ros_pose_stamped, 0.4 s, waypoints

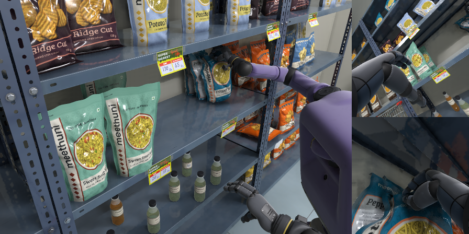R 542 -624 1165, 64 -67 -36, 3 -46 89, 0, tips 19 28 105, 26 40 106, 7 40 106. L 565 218 974, 63 -56 -53, -42 33 -85, 83, tips 17 11 104, 26 -92 107, 7 -92 107. Camera 732 795 1547, 0 -89 -46, -100 0 -1
right_pose: {position: {x: 0.5422, y: -0.6238, z: 1.1647}, orientation: {x: 0.803, y: 0.189, z: 0.287, w: 0.486}}
right_gripper: {position: 0.0000}
right_thumb: {thumb_x: 0.0186, thumb_y: 0.0282, thumb_z: 0.1049}
right_index: {index_x: 0.0263, index_y: 0.0397, index_z: 0.1065}
right_middle: {middle_x: 0.0072, middle_y: 0.0397, middle_z: 0.1065}
left_pose: {position: {x: 0.5651, y: 0.2177, z: 0.9740}, orientation: {x: -0.371, y: 0.793, z: -0.443, w: 0.193}}
left_gripper: {position: 0.0826}
left_thumb: {thumb_x: 0.0168, thumb_y: 0.0108, thumb_z: 0.1042}
left_index: {index_x: 0.0263, index_y: -0.0918, index_z: 0.1066}
left_middle: {middle_x: 0.0072, middle_y: -0.0918, middle_z: 0.1066}

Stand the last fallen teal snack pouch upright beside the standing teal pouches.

right_pose: {position: {x: 0.5448, y: -0.6252, z: 1.1649}, orientation: {x: 0.803, y: 0.189, z: 0.287, w: 0.487}}
right_thumb: {thumb_x: 0.0197, thumb_y: 0.0526, thumb_z: 0.0945}
right_index: {index_x: 0.0263, index_y: 0.0226, index_z: 0.0945}
right_middle: {middle_x: 0.0072, middle_y: 0.0307, middle_z: 0.1008}
left_pose: {position: {x: 0.5652, y: 0.2176, z: 0.9740}, orientation: {x: -0.371, y: 0.793, z: -0.444, w: 0.193}}
